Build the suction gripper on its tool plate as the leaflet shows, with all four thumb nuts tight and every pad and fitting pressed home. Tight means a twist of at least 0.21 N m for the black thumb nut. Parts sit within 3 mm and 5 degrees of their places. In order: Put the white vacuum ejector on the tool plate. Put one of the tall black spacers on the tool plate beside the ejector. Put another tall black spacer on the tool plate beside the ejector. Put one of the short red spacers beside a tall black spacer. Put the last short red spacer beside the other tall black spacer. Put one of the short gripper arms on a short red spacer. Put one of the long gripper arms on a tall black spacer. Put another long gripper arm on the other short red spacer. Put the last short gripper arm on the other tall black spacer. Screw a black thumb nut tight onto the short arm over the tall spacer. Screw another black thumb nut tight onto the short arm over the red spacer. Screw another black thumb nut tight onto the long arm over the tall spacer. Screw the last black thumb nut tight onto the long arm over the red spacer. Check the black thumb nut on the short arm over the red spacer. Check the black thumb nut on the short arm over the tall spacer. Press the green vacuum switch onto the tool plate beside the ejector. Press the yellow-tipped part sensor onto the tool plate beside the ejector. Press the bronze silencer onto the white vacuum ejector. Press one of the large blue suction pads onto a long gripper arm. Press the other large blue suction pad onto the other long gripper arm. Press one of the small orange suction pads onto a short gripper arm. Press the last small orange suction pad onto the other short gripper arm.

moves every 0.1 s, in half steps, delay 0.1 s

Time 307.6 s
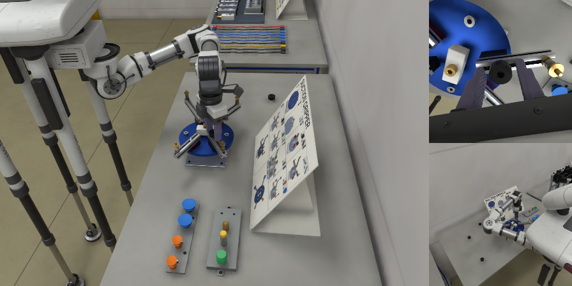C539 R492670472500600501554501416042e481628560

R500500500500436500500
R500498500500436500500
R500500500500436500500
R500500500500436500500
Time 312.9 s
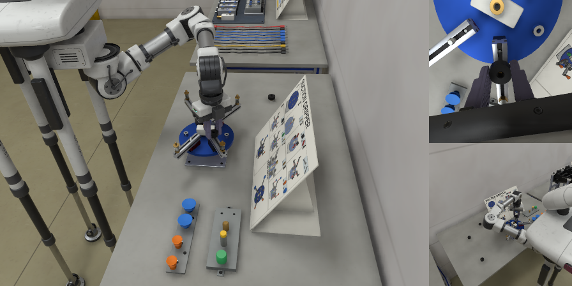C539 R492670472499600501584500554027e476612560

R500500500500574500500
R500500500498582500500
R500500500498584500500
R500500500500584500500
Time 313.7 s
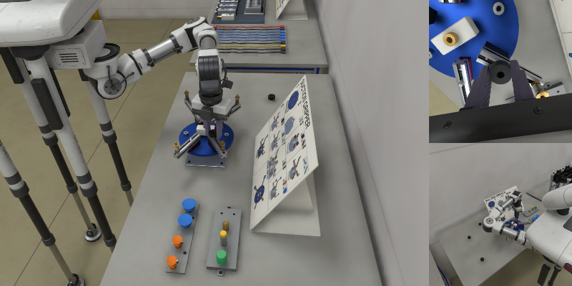C539 R492670472500600501589500454027e480622560

R500500500500584500500
R500500500500584502500
R500500500500584502500
R500500500500584500500
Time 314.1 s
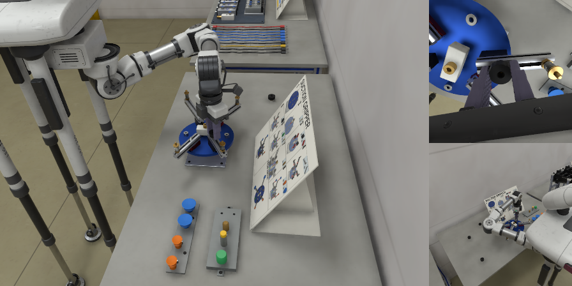C539 R492670472501600501548500412027e481627560

R500500500500582500500
R500500500500582500500
R500500500500584500500
R500500500500584500500
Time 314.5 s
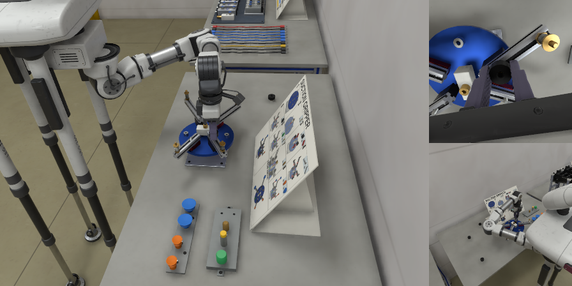C539 R492670472501600500490501400027e482632559

R500500500500584500500
R500500500500584500500
R500500500500584500500
R500500500500566500500
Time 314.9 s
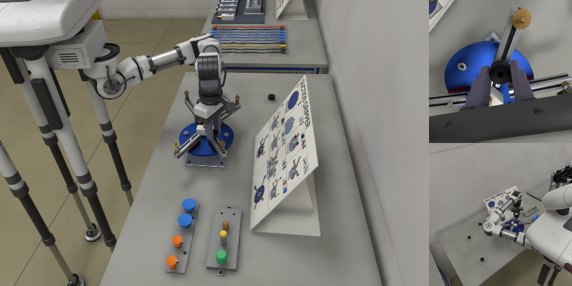C539 R492670472501600500430500429027e483637558

R500500500500534500500
hold
hold
R500500500500500500515
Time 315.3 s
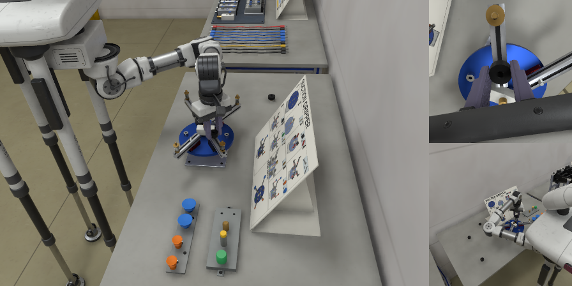C539 R492670472501600499416500446027e483637558

hold
hold
hold
hold
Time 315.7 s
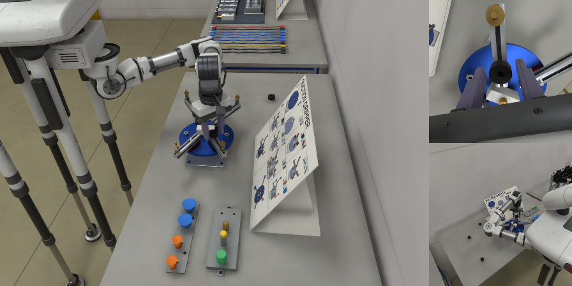C539 R492670472501600499416501446042e483637558

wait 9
R500500500500486500500
R500500500500462500500
R500500500500442500500
R500500500500436500500
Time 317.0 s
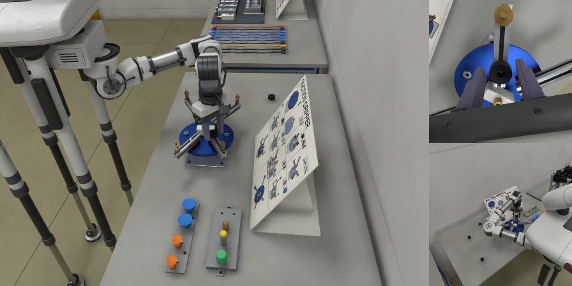C539 R492670472501600500426501433042e483637558

R500500500500436500500
R500500500500436500500
R500500500500434500500
R500500500500434500500
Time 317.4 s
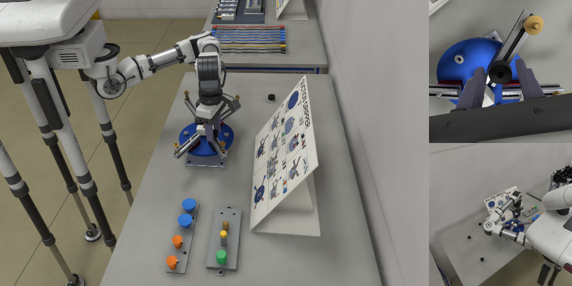C539 R492670472501600500470501405042e482632559

R500500502500436500500
R500498502500436500500
R498498500500436500500
R498500500500436500500
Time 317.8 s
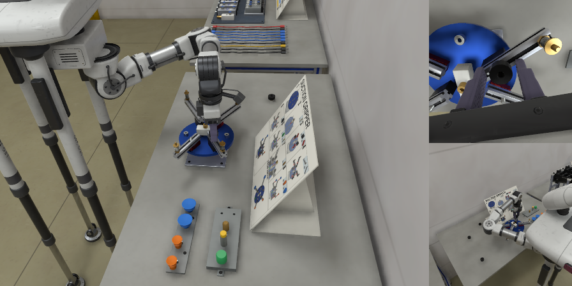C539 R492670472501600501516501401042e482628560

R500502500500436500500
R500500500500434500500
R500500500500434500500
R500500500500436500500
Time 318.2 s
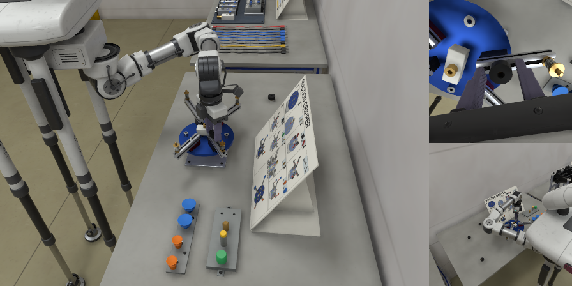C539 R492670472501600502554501416042e481626560

R502500500500436500500
R500500500500436500500
R500500500500436500500
R500500498500436500500
